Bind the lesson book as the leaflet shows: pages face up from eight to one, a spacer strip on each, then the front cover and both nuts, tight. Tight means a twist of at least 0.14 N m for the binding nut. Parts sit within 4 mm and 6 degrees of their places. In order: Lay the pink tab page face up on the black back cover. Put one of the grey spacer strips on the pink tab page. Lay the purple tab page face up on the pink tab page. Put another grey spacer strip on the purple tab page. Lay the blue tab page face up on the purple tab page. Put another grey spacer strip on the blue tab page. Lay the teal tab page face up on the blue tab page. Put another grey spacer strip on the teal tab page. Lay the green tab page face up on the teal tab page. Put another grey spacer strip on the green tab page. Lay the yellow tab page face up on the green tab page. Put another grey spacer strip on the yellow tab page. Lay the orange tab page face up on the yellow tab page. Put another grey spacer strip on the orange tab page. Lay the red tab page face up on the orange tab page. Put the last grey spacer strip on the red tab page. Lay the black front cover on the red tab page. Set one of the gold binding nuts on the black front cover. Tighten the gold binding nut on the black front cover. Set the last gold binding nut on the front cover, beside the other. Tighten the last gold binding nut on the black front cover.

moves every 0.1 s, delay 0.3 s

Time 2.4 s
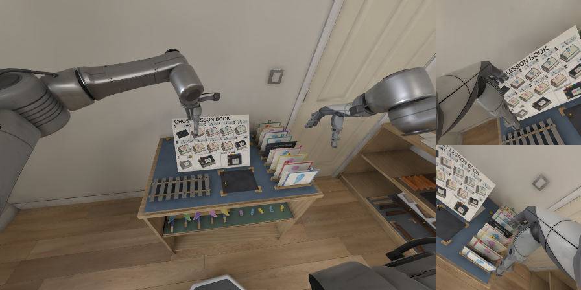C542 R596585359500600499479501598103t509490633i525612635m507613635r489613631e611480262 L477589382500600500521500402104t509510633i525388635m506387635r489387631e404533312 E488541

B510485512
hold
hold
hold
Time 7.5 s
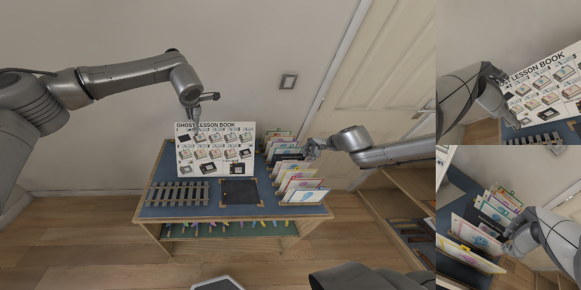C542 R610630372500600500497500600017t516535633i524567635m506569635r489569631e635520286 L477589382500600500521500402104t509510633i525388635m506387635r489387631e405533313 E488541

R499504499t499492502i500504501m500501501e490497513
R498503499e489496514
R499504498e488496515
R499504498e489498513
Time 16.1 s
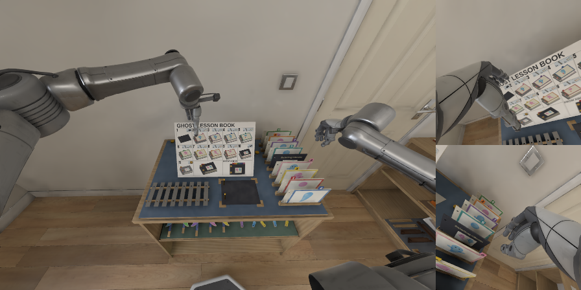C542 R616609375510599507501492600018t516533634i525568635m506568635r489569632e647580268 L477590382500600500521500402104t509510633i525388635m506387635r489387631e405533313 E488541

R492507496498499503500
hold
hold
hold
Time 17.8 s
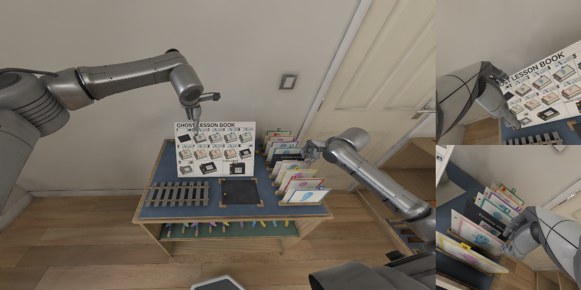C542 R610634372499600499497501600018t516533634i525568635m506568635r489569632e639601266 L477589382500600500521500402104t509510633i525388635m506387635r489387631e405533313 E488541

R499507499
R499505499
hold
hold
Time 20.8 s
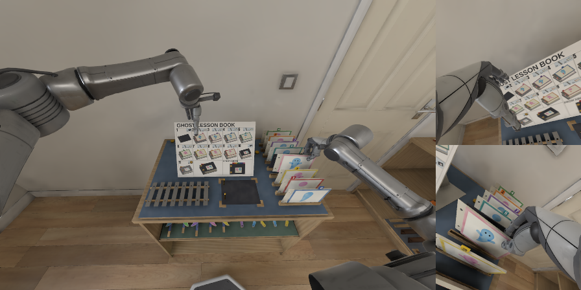C542 R609629372499600500497500600000t517541634i525557635m507556635r488554631e639601266 L477589382500600500521500402104t509510633i525388635m506387635r489387631e405533313 E488541

R499470498t500520492
R499470498t500520492
R499470499t500520492
R499472499t500520492
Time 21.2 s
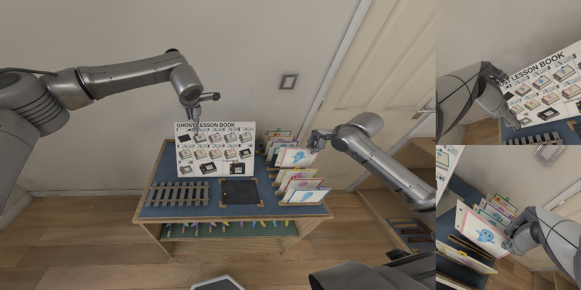C542 R609617372499600500498500600000t517541634i525557635m507556635r488554631e642595269 L477589382500600500521500402104t509510633i525388635m506387635r489387631e405533313 E488541

R500474498t500520492
R500478498t500520492
R499482498t500520492
R499486499t500520492
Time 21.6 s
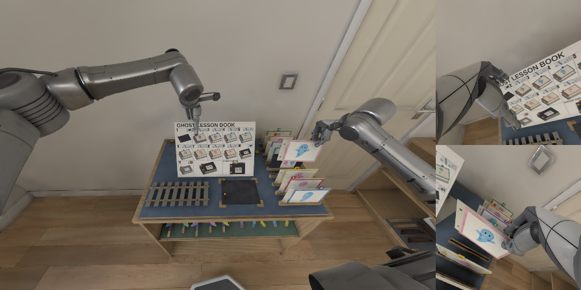C542 R609606372500600500497500600000t517541634i525557635m507556635r488554631e643589272 L477589382500600500521500402104t509510633i525388635m506387635r489387631e405533313 E488541

R499491499t500520492
R500495499t500520492
Rt500520492
Rt500520492
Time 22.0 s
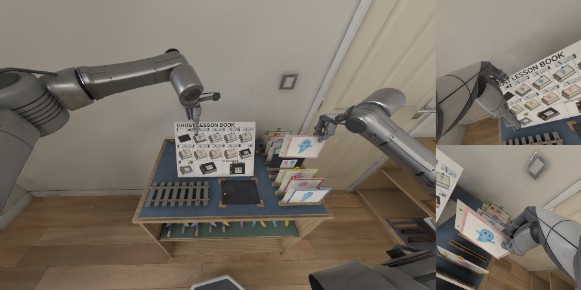C542 R609600372499600500497500600000t517541634i525557635m507556635r488554631e644585273 L477589382500600500521500402104t509510633i525388635m506387635r489387631e405533313 E488541

Rt500520492
Rt500520492
Rt500520492
Rt500520492
Rt500520492i498490496
Rt499520492 L503501498500500498500
Rt499520492 L508504497500499494500
Rt499520492r501498499 L515508496500497489500
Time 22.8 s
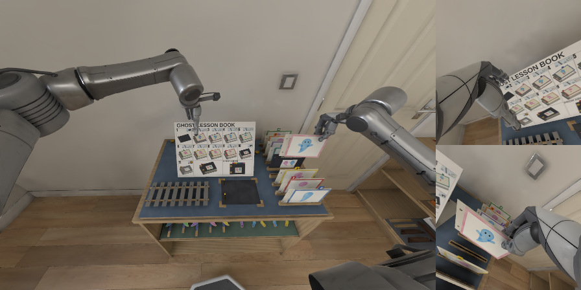C542 R610599372499600499497501600000t517541634i525557635m507556635r488554631e644584274 L477589382500600500521500402104t509510633i525388635m506387635r489387631e405533313 E488541

Rt499520492 L521512495500496485500
Rt499520492 L525513493500496483500
Rt499520492 L526512492499495482500
Rt499520492 L525511491498495482500
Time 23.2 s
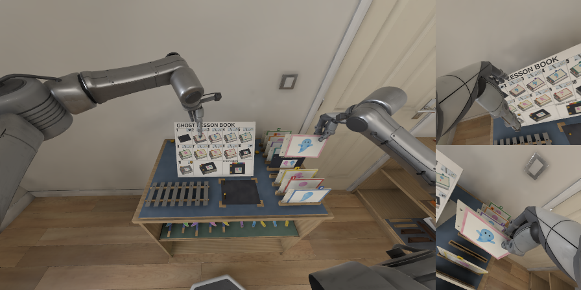C542 R610599372499600499497501600000t517541634i525557635m507556635r489554631e644584274 L482591381511599500524498403104t509510633i525388635m506387635r489387631e405536314 E488541

Rt499520492 L525510491497495482500
Rt499520492 L524509490496495482500
Rt499520492 L523508489496495483500
Rt499520492 L522507489496494483500
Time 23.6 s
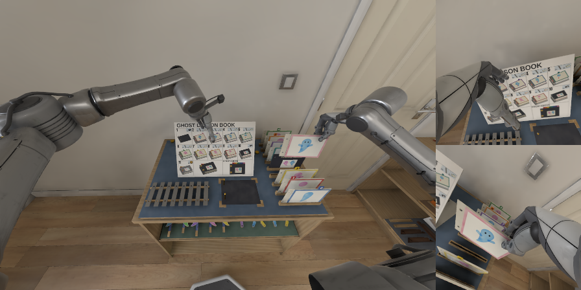C542 R610599372499600499497501600000t517541634i525557635m507556635r489555631e644584274 L494596378535594500529489405104t509510633i525388635m506387635r489387631e405544314 E488541

Rt499520492 L522506488495494483500
Rt499520492 L520505489494494483500
Rt499520492 L519505489494494483500
Rt499520492 L518504489493494483500
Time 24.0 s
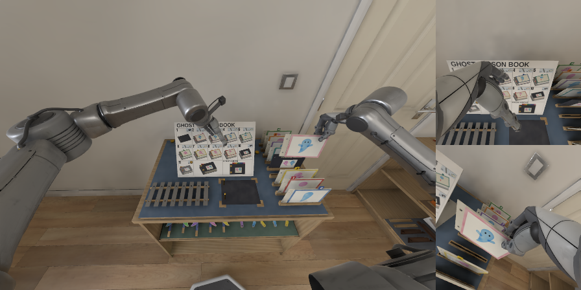C542 R610599372499600499497501600000t517541634i525557635m507556635r489555631e644584274 L504599375553585498532478408104t509510633i525388635m506387635r489387631e405554315 E488541

Rt499520492 L518503488493495484500
Rt499520492 L517502488492494484500
Rt499520492 L516502488492494484500
Rt499520492 L515501488491494485500
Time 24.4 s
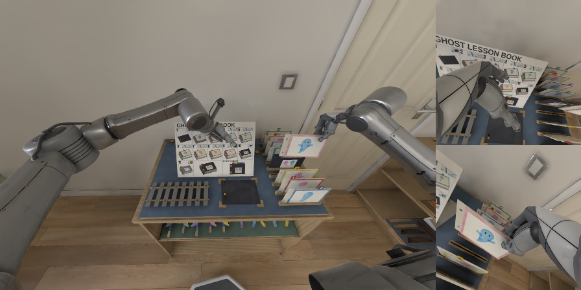C542 R610599372499600499497501600000t517541634i525557635m507556635r489555631e644584274 L513601371572569497533462413104t509510633i525388635m506387635r489387631e405563314 E488541

Rt499520492 L514500488491494485500
Rt499520492 L514499488491494485500
Rt499520492 L513499489490494485500
Rt499520492 L512499489490494485500e506527493
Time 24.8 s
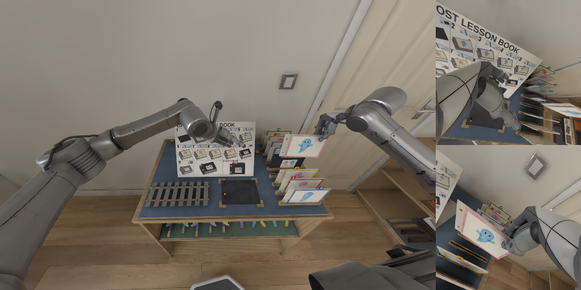C542 R610599372499600499497501600000t517541634i525557635m507556635r489555631e644584274 L521601366587549497529443423104t509510633i525388635m506387635r489387631e406572313 E488541

Rt499520492 L511498489490494485500
Rt499520492 L510498489490494486500
Rt499520492 L510498489489494486500
Rt499520492r500498499 L509498490489494487500
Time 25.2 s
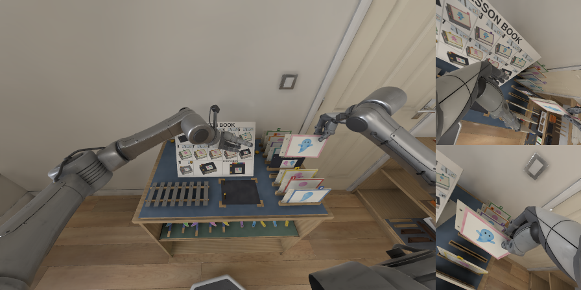C542 R610599372499600499497501600000t517541634i525557635m507556635r489555631e644584274 L527600363596530499522428434104t509510633i525388635m506387635r489387631e407582310 E488541

Rt499520492 L508498491489494487500
Rt499520492 L508497491488495486500
Rt499520492 L507498491488495486500
Rt499520492 L506497491488495487500
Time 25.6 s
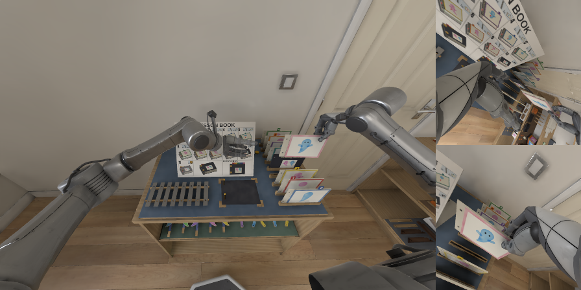C542 R610599372499600499497501600000t517541634i525557635m507556635r489555631e644584274 L532598359599511505512416448104t509510633i525388635m506387635r489387631e409591307 E488541

Rt499520492m499494497 L505497491488495488500
Rt499520492 L505496491488495488500
Rt498520492 L504497492487494487500
Rt498520492 L504497492487495487500
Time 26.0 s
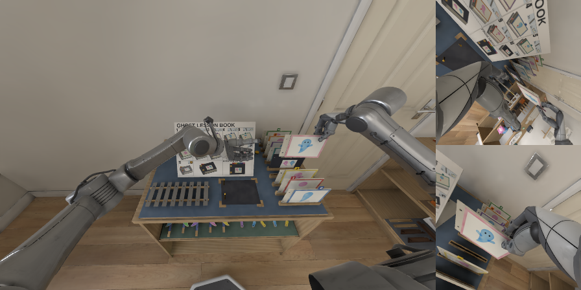C542 R610599372499600499497501600000t517541634i525557635m507556635r489555631e644584274 L535597357599494511499407464104t509510633i525388635m506387635r489387631e411600303 E488541

Rt498520492 L504497493487495488500
Rt498520492 L503497493487495488500
Rt498520492 L503497493487495488500
Rt498520492 L502497493488496488500
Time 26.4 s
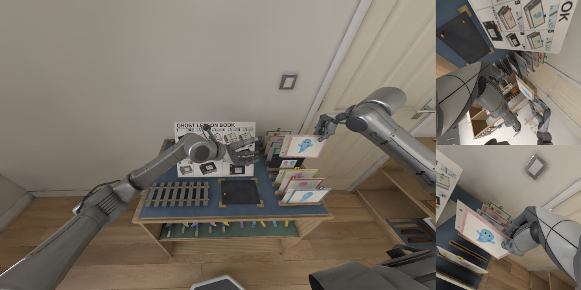C542 R610599372499600499497501600000t517541634i525557635m506556635r489555631e644584274 L536595355596481520485403479104t509510633i525388635m506387635r489387631e413608299 E488541

Rt498520492r500499500 L501498494487496488500
Rt498520492 L501498494486495488500
Rt498520492r500498499 L500497494486495488500
Rt498520492 L500498494487496488500e503510492
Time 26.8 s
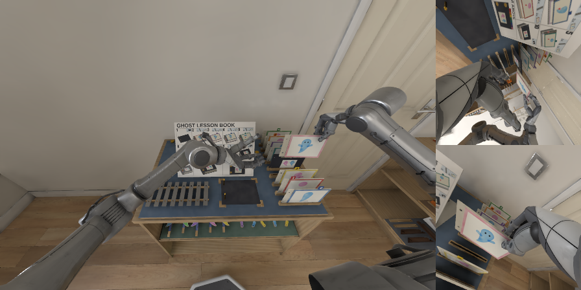C542 R610599372499600499497501600000t517541634i525557635m506556635r489555631e644584274 L538594353590469532468405497104t509510633i525388635m506387635r489387631e416615294 E488541

Rt498520492 L500498495487496489500
Rt498520492 L499498495486496489500e503509492
Rt498520492 L499498495486496488500e504509491
Rt498520492 L499499495486497488500e500506493
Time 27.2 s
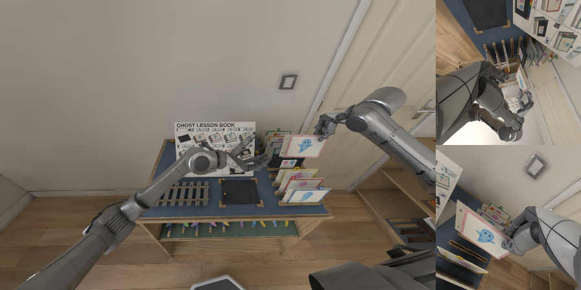C542 R609599373499600499497500600000t517541634i525557635m506556635r489555631e644584274 L538593352581462545453413513104t509510633i525388635m506387635r489387631e419621289 E488541

Rt498520492 L498499496487497489500e500505494
Rt498520492 L497499496486497489500e500506493
Rt498520492 L497499496486496488500e499505494
Rt498520492 L497499496486496488500e499505494
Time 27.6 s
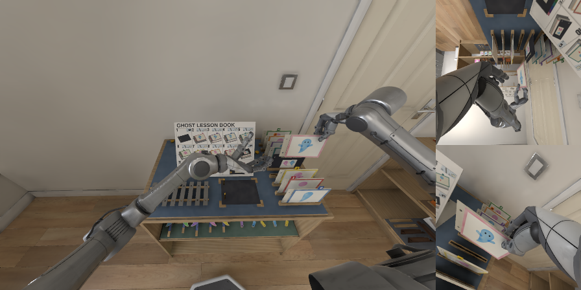C542 R610599373499600500497500600000t517541634i525557635m506556635r489555631e644584274 L537593351572460557438426527104t509510633i525388635m506387635r489387631e419624286 E488541

Rt498520492 L497500496487497489500
Rt497520492 L497500496487497489500e505510490
Rt497520492 L497500496486497488500e501506493
Rt497520492 L496500496486497488500
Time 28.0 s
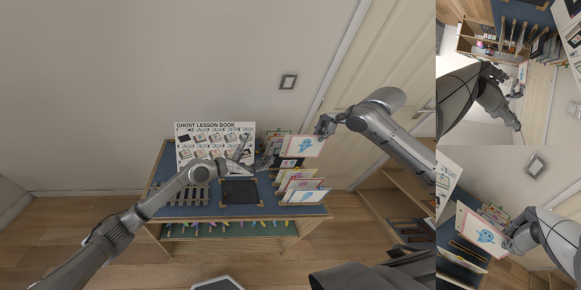C542 R610599373499600499497501600000t517541634i525557635m506556635r489555631e644584274 L536593351562462568426443536104t509510633i525388635m506387635r489387631e419626283 E488541

Rt497520492r500499500 L495500496487497488500e504508490
Rt497520492 L496501496487498488500
Rt497520492 L495501497486498488500
Rt497520492r500497499 L495501497486497488500
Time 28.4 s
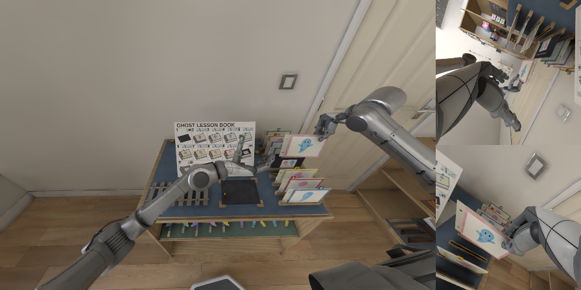C542 R610599373499600499497501600000t517541634i525557635m506556635r489555631e644584274 L534594351553467578417464542104t509510633i525388635m506387635r489387631e419630279 E488541

Rt497520492 L495501497486497488500
Rt497520492 L495501497487497488500
Rt497520492 L494501497487497488500
Rt497520492 L494501497487497488500
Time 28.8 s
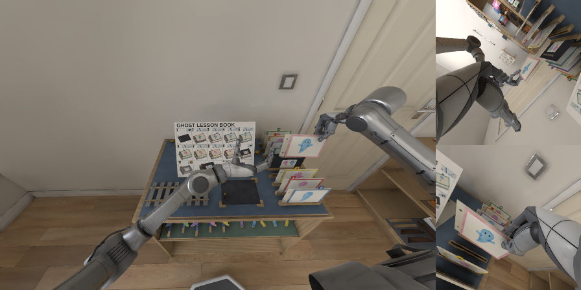C542 R610599373499600499497501600000t517541634i525557635m506556635r489555632e644584274 L532595350545475586411488544104t509510633i525388635m506387635r489387631e422634273 E488541

Rt497520492 L494502497487498488500
Rt497520492 L493502497487498487500
Rt497520492 L493502497487497487500
Rt497520492 L493502497488497488500
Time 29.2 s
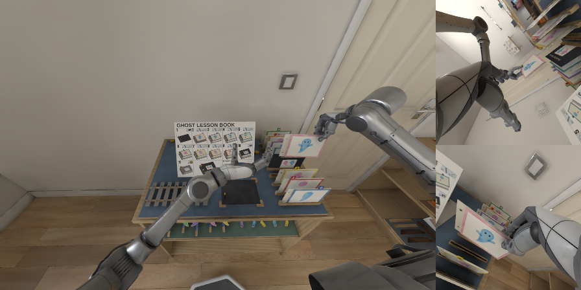C542 R609599373499600499497501600000t517541634i525557635m506556635r489555632e644584274 L530597350538485591409511540104t509510633i525388635m506387635r489387631e427640266 E488541

Rt497520492 L494502497489498489500
Rt497520492 L495501497492498491500
Rt496520492 L496499496494498493500
Rt496520492 L497498496496499495500
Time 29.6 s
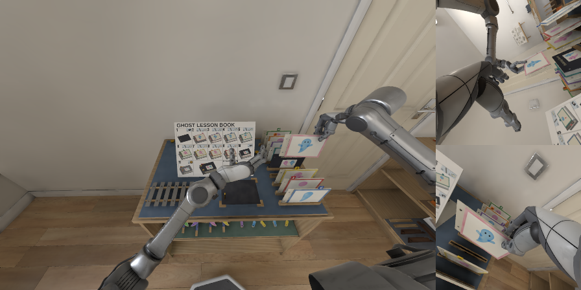C542 R609599373499600499497501600000t517541634i525557635m506556635r489555632e644584274 L527599350534495594412534533104t509510633i525388635m506387635r489387631e433644257 E488541

Rt496520492
Rt496520492 L499498498
Rt496520492
Rt496520492i498490496
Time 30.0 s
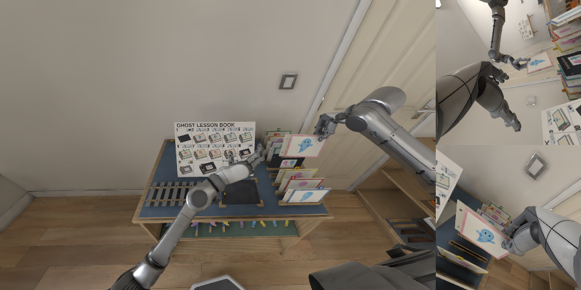C542 R609599373499600499497501600000t517541634i525557635m506556635r489555632e644584274 L526599349532500595415545528104t509510633i525388635m506387635r489387631e437646252 E488541

Rt496520492
Rt496520492
Rt496520492 L499498497
Rt496520492
Rt496520492
Rt496520492
Rt496520492
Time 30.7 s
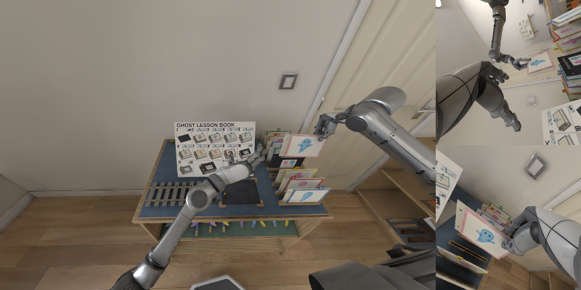C542 R609599373499600499497501600000t517541634i525557635m506556635r489555632e644584274 L526599348532500595415545528104t509510633i525388635m506387635r489387631e438647251 E488541

Rt496520492
Rt496520492 Lt500503499i500495498m500498499
Rt496520492 Lt498512495i500488494m500490495r500495497
Rt496520492 Lt498520490i500476484m500482489r500489494
Rt496520492 Lt498524484i500472479m500476482r500475483
Rt495520492 Lt498517487i500484485m500480483r500475481
Rt495520492 Li500493491r500485486
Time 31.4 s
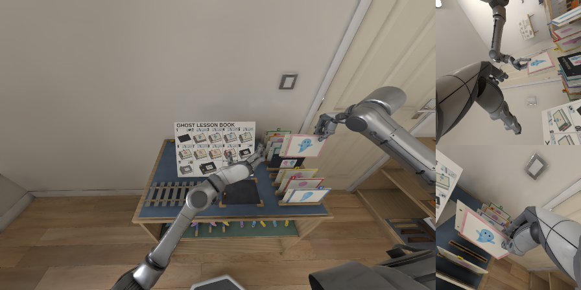C542 R609599373499600499497501600000t517541634i525557635m506556635r489555632e644584274 L526599348532500595415545528104t508518630i525381632m507381632r489384630e438647251 E488541

Rt495520492 Lt500503497m500496495r500495493
Rt495520492 Lr500498497
Rt495520492
R496498497501500501500t495520492
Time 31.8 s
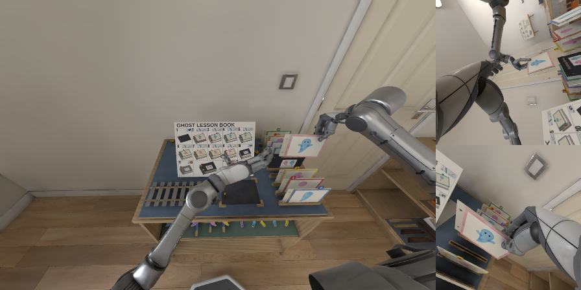C542 R609599373499600499497501600000t517541634i525557635m506556635r489555632e644584274 L526599348532500595415545528104t506539616i525359613m507358613r489358610e438647251 E488541

R492497496501500502500t495520492
R488496495501500503500t495520492
R484495494501501505500t495520492
R479494492501502507500t495520492
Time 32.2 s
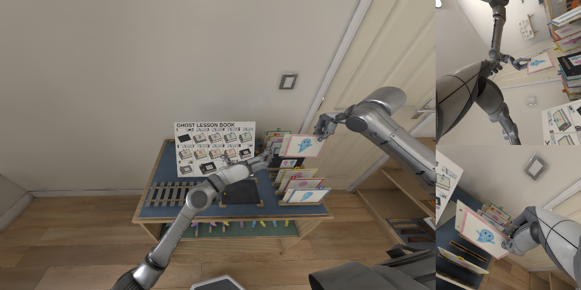C542 R609599372499600500497500600000t517541634i525557635m506556635r489555632e644584274 L526599348532500595415545528104t506539615i525358612m507358612r488357608e438647251 E488541

R476493491502502509500t495520492
R474494491503502510500t495520492
R473497491503502512500t495520492
R473500492503502513500t495520492
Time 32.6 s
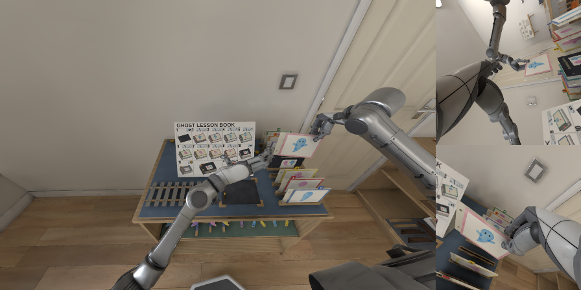C542 R601597370491600502499498600000t517541634i525557635m506556635r489555632e643586274 L526599348532500595415545528104t506539615i525358612m507358612r488357608e438647251 E488541

R474502494503502514500t495520492
R476503495503503515500t495520491
R477505496503503515500t495520491
R477505496503503515500t495520492
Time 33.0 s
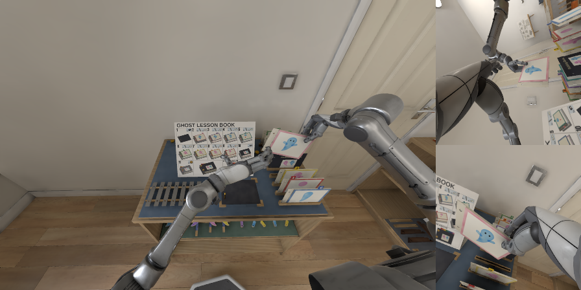C542 R590597368475596507503494600000t517541634i525557635m506556635r489555632e641594273 L526599348532500595415545528104t506539615i525358612m507358612r488357608e438647251 E488541

R478506496503503514500t494520492
R477505495504503514500t494520492
R477506495504503514500t494520492
R477506495504503515500t494520492
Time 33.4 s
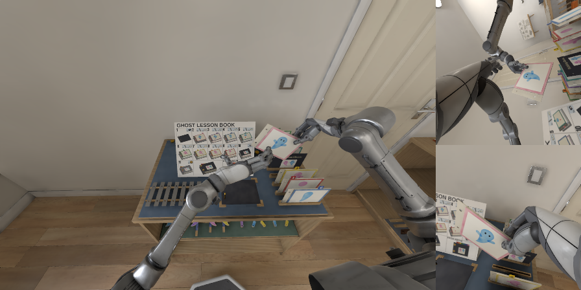C542 R581599367458590511508492599000t517541633i525557635m506556635r489555632e636605271 L526599348532500595415545528104t506539615i525358612m507358612r488357608e438647251 E488541

R478506496504503515500t494520492
R478506497504503515500t494520492
R478506496503502514500t494520492
R478507496503502514500t494520492
